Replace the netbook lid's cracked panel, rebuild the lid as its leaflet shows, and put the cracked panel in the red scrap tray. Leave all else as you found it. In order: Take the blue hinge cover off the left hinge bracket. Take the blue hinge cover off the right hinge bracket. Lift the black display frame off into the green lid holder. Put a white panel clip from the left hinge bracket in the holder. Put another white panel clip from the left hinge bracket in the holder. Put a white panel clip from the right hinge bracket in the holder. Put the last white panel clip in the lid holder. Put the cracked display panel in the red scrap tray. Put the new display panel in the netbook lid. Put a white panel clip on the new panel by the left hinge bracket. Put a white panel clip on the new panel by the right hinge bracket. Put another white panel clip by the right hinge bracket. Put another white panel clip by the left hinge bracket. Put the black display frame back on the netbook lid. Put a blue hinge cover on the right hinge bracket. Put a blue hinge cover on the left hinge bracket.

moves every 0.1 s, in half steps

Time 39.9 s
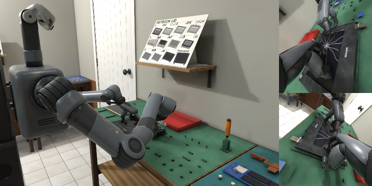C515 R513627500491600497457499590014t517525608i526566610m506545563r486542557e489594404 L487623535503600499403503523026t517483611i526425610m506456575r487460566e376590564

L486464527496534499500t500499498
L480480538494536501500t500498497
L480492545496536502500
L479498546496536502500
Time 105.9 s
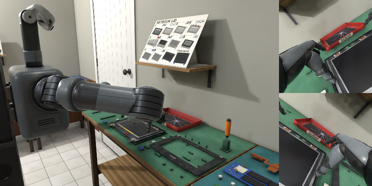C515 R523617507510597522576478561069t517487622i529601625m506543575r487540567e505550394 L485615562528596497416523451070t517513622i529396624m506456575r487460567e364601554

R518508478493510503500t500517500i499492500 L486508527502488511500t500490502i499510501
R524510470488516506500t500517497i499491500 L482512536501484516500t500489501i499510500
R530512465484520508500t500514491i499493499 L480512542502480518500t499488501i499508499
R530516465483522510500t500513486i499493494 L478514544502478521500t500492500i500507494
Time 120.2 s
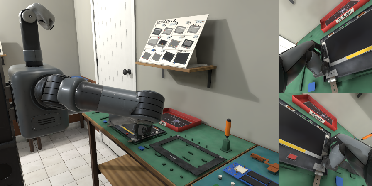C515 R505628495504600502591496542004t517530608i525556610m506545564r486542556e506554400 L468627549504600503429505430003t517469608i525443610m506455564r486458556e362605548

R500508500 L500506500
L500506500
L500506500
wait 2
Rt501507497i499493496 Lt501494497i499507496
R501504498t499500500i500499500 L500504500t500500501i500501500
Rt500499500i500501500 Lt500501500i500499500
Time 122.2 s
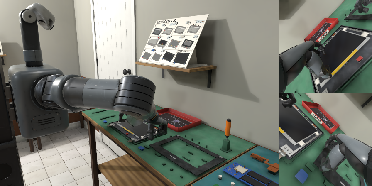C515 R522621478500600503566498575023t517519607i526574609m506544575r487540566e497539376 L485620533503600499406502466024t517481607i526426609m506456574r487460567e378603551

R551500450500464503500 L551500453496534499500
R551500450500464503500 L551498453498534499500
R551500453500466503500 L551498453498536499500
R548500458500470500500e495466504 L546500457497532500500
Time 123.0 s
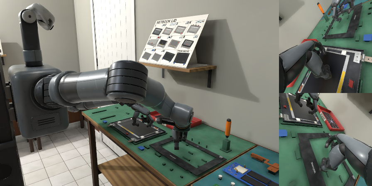C515 R542621459496600502523499597023t517519607i526574609m506544575r487540567e493529373 L506620513501600496401501513024t517481607i526426609m506456574r487460567e399597551

R544500456500466503500 L549500456497532500500
R547500455499464504500 L551498453498534499500
R550500455499464504500 L549498452498536499500
R551500453500464503500 L549500452497536500500
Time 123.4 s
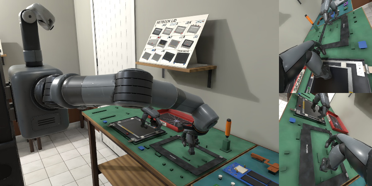C515 R553621448493600501497499600023t517519607i526574609m506544575r487540567e496534376 L517620503499600494408501540024t517481607i526426609m506456574r487460567e412592547

R549500452499464502500 L551500453497534500500
R549500452499464502500 L551498453497534498500
R552500451499464502500e529534555 L549498452497534498500
R550504455499466502500e531534569 L547502455497532500500
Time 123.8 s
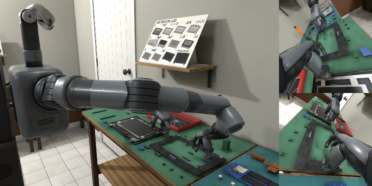C515 R564621437491600499469499595023t517519607i526574609m506544575r487540567e502541385 L528620492497600493422502562024t517481607i526426609m506456574r487460567e425584540

R538510468500472500500 L537510465498528499500
R524516478499480502500 L524514478498522499500
R509512487497490500500 L509510491
L501502498
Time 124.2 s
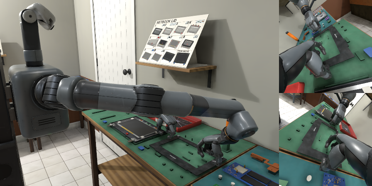C515 R568623433491600498458498591023t517519607i526574609m506544575r487540567e506548397 L533622488496600493430502572024t517481607i526426609m506456574r487460567e433579532

R500498500498500499500
hold
hold
hold
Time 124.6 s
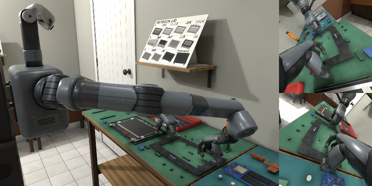C515 R569623433491600497458498591023t517519607i526574609m506544575r487540567e506548397 L533622488496600493430503572024t517481607i526426609m506456574r487460567e433579532

R500500500
R500508500499498502500 L500508500
R503518500 L501518498499500502500
R506524502499498502500 L503526500498498503500
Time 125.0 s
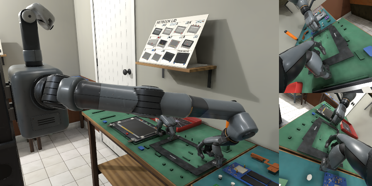C515 R569626433490599497457499590023t517519607i526574609m506544575r487540567e507550400 L533625488495600492430502571024t517481607i526426609m506456574r487460567e433579531

R504526501 L503526500
R500522500499500502500 L500522500499500502500
R500514500 L498514499
R499508502
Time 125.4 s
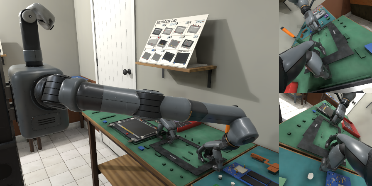C515 R569630433489599496457499590023t517519607i526574609m506544575r487540567e507554405 L533629487494599491430502571024t517481607i526426609m506456574r487460567e433580529

L500502500
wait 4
R500498500
hold
R500498500
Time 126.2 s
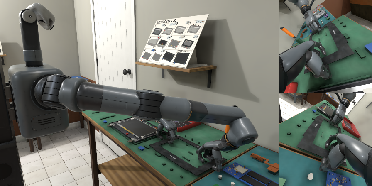C515 R569630433489599496457499590023t517519607i526574609m506544575r487540567e507554405 L533629487494599491430502571024t517481607i526426609m506456574r487460567e433580529

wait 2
Rt500502500i500497500 Lt500497500i500502500
R500502500t500505500i500495500 L500502500t500495500i500505500
Ri500495500
Ri500495500 Li500505500
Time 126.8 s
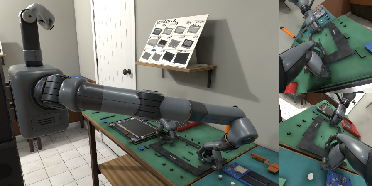C515 R569630433489599496457499590018t517523607i526569609m506544575r487540567e507554405 L533629488494599491430502571018t517478607i526430609m506456574r487460567e433580529

Rt500502500i500495500 Lt500498500i500505500
Rt500497500i500495500 Lt500503500i500505500
Rt500498500i500499500 Li500505500
Rt500502499i500497498m500500499r500500499 Lt500499499i500502499
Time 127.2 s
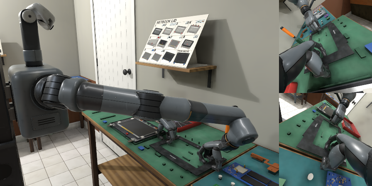C515 R569630434489599496457499590017t517522608i526566610m506544575r487540567e507554405 L533629487494599491430502571017t517479607i526434609m506456574r487460567e434580529

R500498497i500497498m500500497r500500498 L499498502t500496499i500502498m500500498r500500498
R498496499t500504499i499496498r500500497 L499496502t500495499i500503498m500500497r500500497
R500492500i499495498m500500497r500500497 L499494502
R500486500t500504499i499494498m500500497r500500497 L499488502t500497500i499505499m500500497r500500497
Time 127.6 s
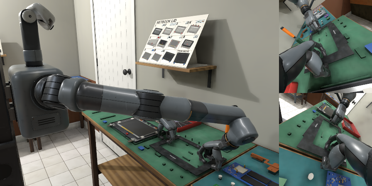C515 R569629433489599496457499590014t517524607i526566609m506544572r487540564e507554404 L533629488494599491430502571014t517476607i526434609m506456572r487460564e433580529

R499474502i499493497m500500497 L499474502t500496499i499506498m500500497r500500497
R495464506t500505499i499492497m500500497r500501498 L494464505t500495499i499507498m500500497
R477464528i499491496m500500497r500501498e493458458 L477464525t500494498i499508497m500500497r500499498
R457470550t500506498r500501498 L458472548i499509496m500500497r500499498
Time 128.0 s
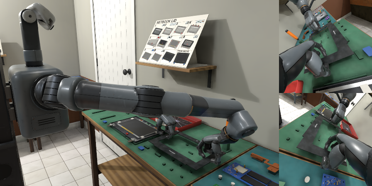C515 R568623436490599496457499590014t517525608i526566610m506544568r487541561e506548398 L531622490494599492430502571014t517475608i526434610m506456568r487459561e432580533

R441482566t501507497i499490495m500500498r500501498 L443484565t501493498r500499498
R435494574 L436494575500500500500t501492497i499510495r500499498
R434498575t501508497m500500499r500500498e494478481 L435500577
R435500577503500500500t501509497i499489495m500500499r500500499e494478488 L438500576500502500500t501491497i499511495m500500499e435514557
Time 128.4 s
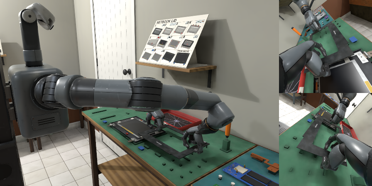C515 R554621451490599496457499590014t517525608i526566610m506544566r487542559e504541390 L518620506495600492429502571014t517475608i526434610m506456566r487458559e418585547

R434500575t501509496i499488494r500500499e497484493 L436500575500502500500e433508553
R434500575501500498500e498488499 L436500575t501490496i499512494m500499499r500500499
R434500575t501511496i499487494m500501498r500501499e501490506 L436500575
R434500575503500500500e503490512 L435500577500502500500t502488495i499513493m500499498r500499498
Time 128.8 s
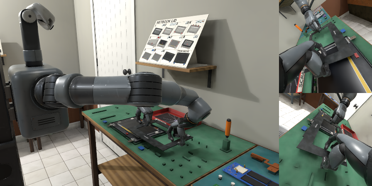C515 R540621468491600496457500590014t517525608i526566610m506544565r487542558e504538390 L504620522496600493430502571014t517475608i526434610m506455565r487458558e403587557

R435500574 L436500575
R436498575 L436500575500500500500
R436500575 L436500575
R436500575e509494536 L438500576
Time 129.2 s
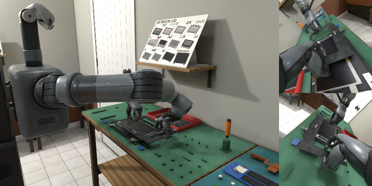C515 R526621485491600497457499590014t517525608i526565610m506545564r486543557e505537395 L489620539497600493430502571014t517475608i526434610m506455564r486457557e388586564

R439500572501500498500e508490537 L440500573
R444500564e508494537 L446502565
R460504545e505498528 L461506548
R476508527502500501500 L476510530
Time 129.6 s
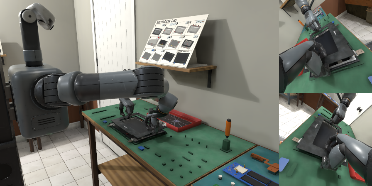C515 R514622499492600497457499590014t517525608i526565610m506545564r486543557e507536404 L478620553497600493430503571014t517475608i526434610m506455564r486457557e377584567

R489508512 L489508512
L499502502
hold
L500498500
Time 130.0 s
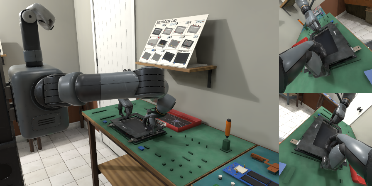C515 R513623500491600498458498591014t517525608i526565610m506545564r486543557e507537405 L477621554496600493430502572014t517475608i526434610m506455564r486457557e376584567

R499500502 L499502502
R499510502498500503500 L499510502498500503500
R500518500496500505500 L498518499496500505500
R500518500 L500518500498500503500
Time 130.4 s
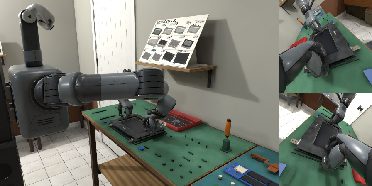C515 R513625500490599496458499591014t517525608i526565610m506545564r486543557e508538406 L476623555494600492430502572014t517475608i526434610m506455564r486457557e377585567

R500512500 L500512500
R500508500 L500508500
R500506500 L498506499
R500506500 L500508500
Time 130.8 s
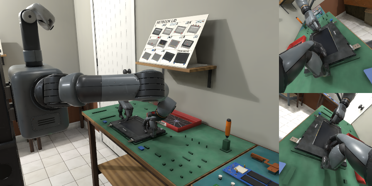C515 R513627500489599496458499591014t517525608i526565610m506545564r486543557e508539407 L476626555494599492430502572014t517475608i526434610m506455564r486457557e377586566

R500506500 L500508500
R498506499
hold
R498506499499498502500
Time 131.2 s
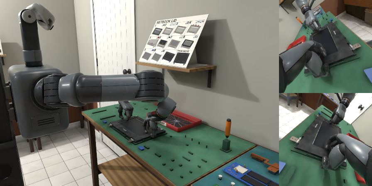C515 R513627500489599496458499591014t517525608i526565610m506545564r486543557e508540407 L476626555494599492430502571014t517475608i526434610m506455564r486457557e377586566

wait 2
Rt501508497i499490495r500500499 Lt502491497i499510495
R498504499t501503499i500496498 L499504502t501497499i500504499
R498504499500500500500t500499500i500501500r500500501 Lt500501500i500499500
Rt500498500r500500501 Lt500502500
Rt500497500i500502500 Lt500503500i500498500
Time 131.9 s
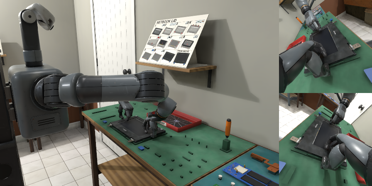C515 R513628500489599496457499590015t517524608i526566610m506545564r486543558e508540407 L476626555494599492430502572015t517476608i526434610m506455564r486457557e377586566

R498500499t500497500i500503500 L498500499t500503500i500497500
R498484499t500494500i501508500m500500502r500499501 L496484499t500506500i501492500m500500502r500501502
R497468490t500496500m500499505r500498504 L490468500t500503500m500501505r500501505
R486464465t500498500i500505499m500498507r500498506e491468461 L463466500i500496500m500502507r500501505
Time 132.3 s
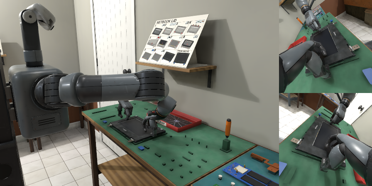C515 R512625500489599496457499590024t517518608i526573610m506545566r487542559e507538405 L475623555494599492430502571024t517481608i526427610m506455566r487458558e376585567

R474472437i500501499m500499508r500498506e484464440 L432476498m500501508r500501505
R467484419501500498500r500499505e478472425 L414486497501500498500r500501505
R463496412m500500504e471478420 L406494497m500500504r500501504
R466502414m500500502r500500502 L408502498m500500502r500501503
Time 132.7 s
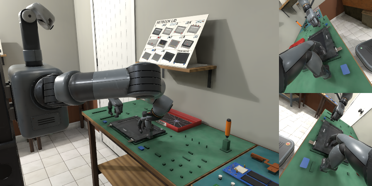C515 R506621483490599497457499590024t517519608i526574609m506544574r487540566e502531389 L458620554495600493430502571023t517481608i526426610m506456573r487459565e358581567

R470506425500500500500 L420506499498502499500
R480514449 L444512499
R488520472 L468518499500500500500r500500501
R497514488 L489514502
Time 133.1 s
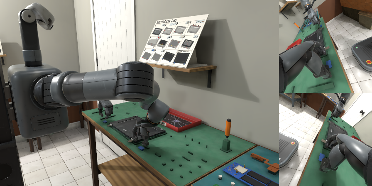C515 R501623471491600497457498590024t517519608i526574609m506544575r487540566e497530379 L445622554496600493430503572023t517481608i526426610m506456574r487460566e344578564

R500506497
hold
L498500499
R500502500t501501500 L500502500i500501499
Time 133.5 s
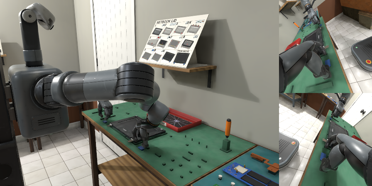C515 R500624471490599497457499590024t517519608i526574609m506544575r487540566e497531379 L445623554496600493430502572023t517481608i526426610m506456574r487460567e344578564

R503512502t501503499i500497499m500500499r500500499 L503514502t500499500
R503524502501502498500t500501500i500499500m500500501r500500501 L508526503
R503528502t500503499i500497499m500500499r500500499 L506528502
R500522500t499500500i500500501m500500501r500500501 L502522501
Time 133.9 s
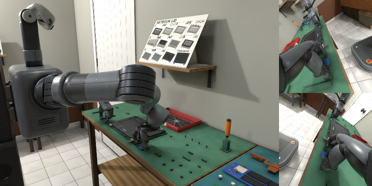C515 R501628471491600497458498591021t517520608i526572609m506544575r487540567e499533380 L446627555496600492430502572022t517480608i526427609m506456574r487460567e345580564

R500512500t500499500 L500512500
Rt500499500
hold
hold
R500500500t500505500i499494499 L500500500t500496500i499505501
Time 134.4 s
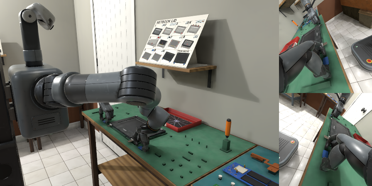C515 R501630471491600498458498591021t517520607i526572609m506544575r487540567e499533381 L446629555496600493430502572022t517480608i526427609m506456574r487460567e346581564

R500502500 L500502500
Lt500496500i499505500
Ri499495500 Lt500497500i499506500
Rt500501500i499495500 Li499506500
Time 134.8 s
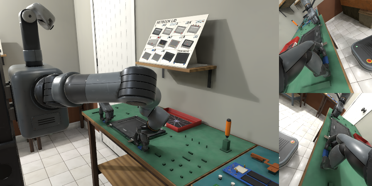C515 R501630471491600498458498591013t517525608i526566609m506544575r487540567e499533381 L446629555496600493430502572014t517476608i526434609m506456574r487460567e346581564

Rt500499500i500500501 Lt500498500
Rt501502499i500497498m500500499r500500499 Lt501500499i500502498
Rt501507497i500493496m500500497r500500497 Lt501498498i500503497m500500498r500500498
R500500500 Lt501495498i500505497m500500497r500500497
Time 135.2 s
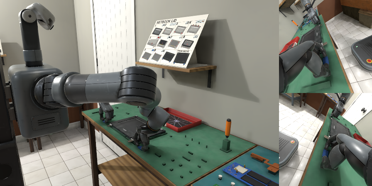C515 R501630471491600498458498591013t517525607i526565609m506544573r487540565e499533381 L446629555496600493430502572013t517475607i526435609m506456574r487460566e346581564

R500494500t500508498i499490496m500500497r500500497 L500496500
R500480500m500500497r500500497 L500482500i500505499m500500498r500500498
R496468505t501509497i499489495m500500497r500500497 L502468497t500497499
R484466523m500500497r500500497e502482511 L515464476500498500500m500500499r500499499
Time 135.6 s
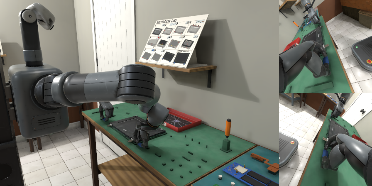C515 R500625472491600498458498591012t516526608i526565609m506544570r487540562e498532380 L446624554496600493430502571012t517474608i526435610m506456571r487460563e346580564

R471470543 L530470455
R461482561t502511496i499488494m500500497r500500497 L540482440t500496499i499507497m500500499r500500499
R458496566 L544494438
R467506553 L536504450t500495498i499508496m500500498r500500498
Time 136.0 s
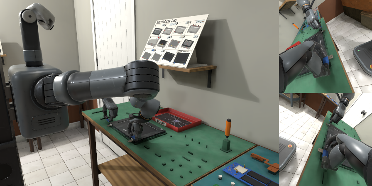C515 R492622485491600497458499591012t516526608i526565609m506544567r487540559e502530388 L455621541495600493430502571012t517474608i526435610m506456570r487459562e353582565

R478508534m500500497r500501498 L523508465
R488506516 L511506481t501494497i499509496m500500498r500499498
hold
Rm500501499r500502499 Lt501492497i499510495m500499498r500499498
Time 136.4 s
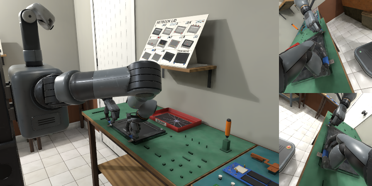C515 R490623488491600498458499591012t516526608i526565609m506544564r487541557e504531392 L457622538496600493430502571012t517474608i526435610m506456568r487458560e356584565

hold
R500500500502500501500 L499500502498500499500
R502504497510502507500 L498504503490500493500t502491496i499512494m500500498r500500499
R504508495516502512500 L496508505484500488500
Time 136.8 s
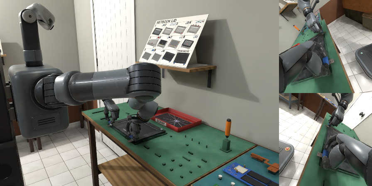C515 R490624488488599502459493591013t516526608i526565609m506545564r486543556e503532391 L457623538499599488430508571012t516474608i526435610m506455566r487458559e355585564

R504508495511502508500 L496508502486500492500t502489496m500500498r500500498
R501508498 L498508499i499513493
R498506503e503496507 L501506498
R496502505 L502504497502500501500
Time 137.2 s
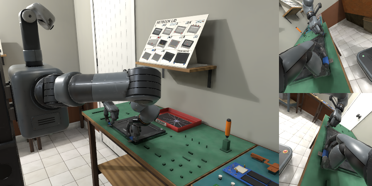C515 R490625488485599506460489591013t516526608i526565609m506545564r486543556e503535389 L457624538501599483430513570012t516474608i526435610m506455565r487458557e353586563

R498502503494500495500 L502504497506500505500
R499506502489500492500 L502504497511500508500
R500504500489500492500 L501504498513500507500
R500504500492500494500 L500506500509500504500
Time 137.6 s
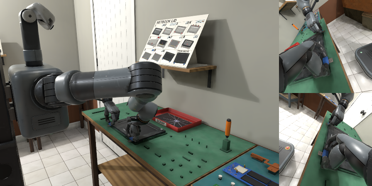C515 R490626488490600499459497591013t516526608i526565609m506545564r486543556e504532393 L457625538497600491430504571012t516474608i526435610m506455565r487458557e355585564

R500504500 L499506502505500504500
R500506500498500499500 L497506500
hold
R501504498
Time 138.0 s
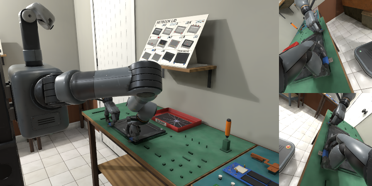C515 R490627488491600497459499591013t516526608i526565610m506545564r486543556e504531394 L457626538496600492430502571012t516474608i526435610m506455565r487458557e356585564

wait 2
R501502498t501506498i499494497 Lt501494498i499507497m500500499
Rt500500501i500499500 L499502502t500499500i500501500m500500499
Rt500499500i500501500 Lt500501500i500499500m500500501
Rt500498500i500502500 Lt500502500i500498500m500500501
